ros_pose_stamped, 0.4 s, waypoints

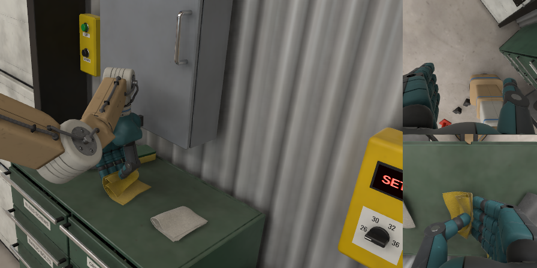R 540 -533 57, 0 -3 -100, 71 70 -2, 1, tips 0 -12 176, 43 15 182, 14 15 182, -14 15 182, -43 15 182. L 656 241 -13, 0 0 -100, 0 -100 0, 156, tips 0 97 180, 43 -93 183, 14 -93 183, -14 -93 183, -43 -93 183. Camera -474 -667 634, 91 -8 -40, -4 -99 9
right_pose: {position: {x: 0.5405, y: -0.5327, z: 0.0565}, orientation: {x: 0.385, y: 0.923, z: -0.011, w: 0.007}}
right_gripper: {position: 0.0012}
right_thumb: {thumb_x: 0.0000, thumb_y: -0.0117, thumb_z: 0.1756}
right_index: {index_x: 0.0427, index_y: 0.0152, index_z: 0.1823}
right_middle: {middle_x: 0.0142, middle_y: 0.0153, middle_z: 0.1823}
right_ring: {ring_x: -0.0142, ring_y: 0.0153, ring_z: 0.1823}
right_little: {little_x: -0.0427, little_y: 0.0152, little_z: 0.1823}
left_pose: {position: {x: 0.6556, y: 0.2409, z: -0.0131}, orientation: {x: -1.000, y: -0.001, z: 0.002, w: 0.001}}
left_gripper: {position: 0.1564}
left_thumb: {thumb_x: 0.0000, thumb_y: 0.0966, thumb_z: 0.1802}
left_index: {index_x: 0.0427, index_y: -0.0934, index_z: 0.1834}
left_middle: {middle_x: 0.0142, middle_y: -0.0934, middle_z: 0.1834}
left_ring: {ring_x: -0.0142, ring_y: -0.0934, ring_z: 0.1834}
left_little: {little_x: -0.0427, little_y: -0.0934, little_z: 0.1834}

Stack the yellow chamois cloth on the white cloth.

right_pose: {position: {x: 0.4909, y: -0.5823, z: 0.1318}, orientation: {x: 0.384, y: 0.921, z: -0.024, w: 0.056}}
right_gripper: {position: 0.0000}
right_thumb: {thumb_x: 0.0000, thumb_y: -0.0020, thumb_z: 0.1716}
right_index: {index_x: 0.0427, index_y: 0.0097, index_z: 0.1803}
right_middle: {middle_x: 0.0142, middle_y: 0.0097, middle_z: 0.1803}
right_ring: {ring_x: -0.0142, ring_y: 0.0097, ring_z: 0.1803}
right_little: {little_x: -0.0427, little_y: 0.0096, little_z: 0.1803}
left_pose: {position: {x: 0.6552, y: 0.2418, z: -0.0131}, orientation: {x: -1.000, y: -0.001, z: 0.002, w: 0.001}}
